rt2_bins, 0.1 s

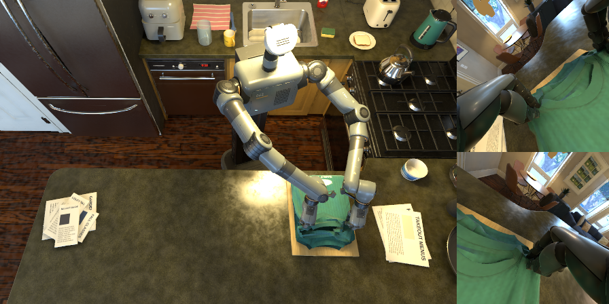R 660 6 116, 3 -3 -100, 85 -52 4, 0, tips 16 38 124, 24 52 125, 6 51 125, -14 43 56. L 723 193 118, -3 2 -100, -92 40 3, 0, tips 16 -38 124, 24 -52 125, 6 -52 125, -13 -48 121. Base. Camera 841 -433 1459, -44 13 -89, 31 95 -1

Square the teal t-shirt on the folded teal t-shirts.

0 131 127 128 129 129 128 255 128 128 128 128 128 128 128 128 128 128 128 128 131 127 129 128 128 128 255 128 128 128 128 128 128 128 128 128 128 128 128 128 128 128
